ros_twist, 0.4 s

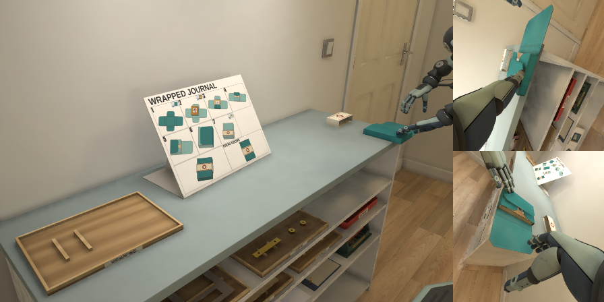R 513 -243 925, -1 0 -100, 52 85 -1, 78, tips 12 -6 105, 18 85 105, 3 85 105, -11 85 102. L 384 5 875, 4 30 -95, -99 13 0, 25, tips 47 -87 62, 23 -121 80, 4 -129 86, -15 -122 81. Base. Camera -64 1372 1397, 68 -61 -40, -67 -75 0

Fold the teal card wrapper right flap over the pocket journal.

right_twist: {linear: {x: -0.002, y: -0.056, z: -0.001}, angular: {x: 0.01, y: -0.01, z: 0.33}}
right_gripper: {position: 0.078}
right_thumb: {thumb_x: 0.000, thumb_y: 0.000, thumb_z: 0.000}
right_index: {index_x: 0.000, index_y: 0.000, index_z: 0.000}
right_middle: {middle_x: 0.000, middle_y: 0.000, middle_z: 0.000}
right_ring: {ring_x: 0.000, ring_y: 0.000, ring_z: 0.000}
left_twist: {linear: {x: 0.000, y: 0.000, z: 0.000}, angular: {x: 0.00, y: 0.00, z: 0.00}}
left_gripper: {position: 0.025}
left_thumb: {thumb_x: 0.000, thumb_y: 0.000, thumb_z: 0.000}
left_index: {index_x: 0.000, index_y: 0.002, index_z: 0.004}
left_middle: {middle_x: 0.000, middle_y: 0.000, middle_z: 0.000}
left_ring: {ring_x: 0.000, ring_y: 0.000, ring_z: 0.000}
cmd_vel: {linear: {x: 0.000, y: 0.000}, angular: {z: 0.000}}
